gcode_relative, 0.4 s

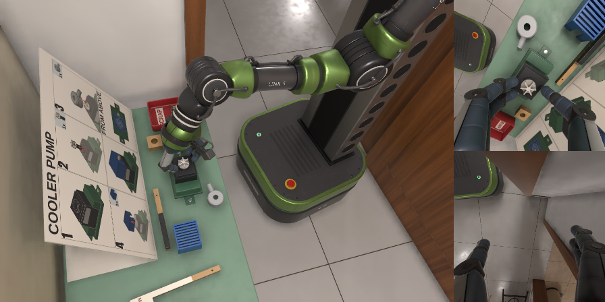R 453 -357 714, 0 0 -100, 100 0 0, 126, tips 0 -75 146, 12 74 147, -12 74 147. L 630 162 866, 0 0 -100, 95 31 0, 36, tips 0 27 145, 12 -26 147, -12 -26 146. Camera 780 554 1624, -29 -42 -86, -89 45 8

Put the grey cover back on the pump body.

T2 G91 G1 X-2.9 Y9.1 Z11.1 A0.0 B0.0 C0.4 S46.4
T2 M100 (thumb) 0.0 3.6 0.0
T2 M100 (index) 0.0 -3.3 0.3
T2 M100 (middle) 0.0 -3.5 0.0
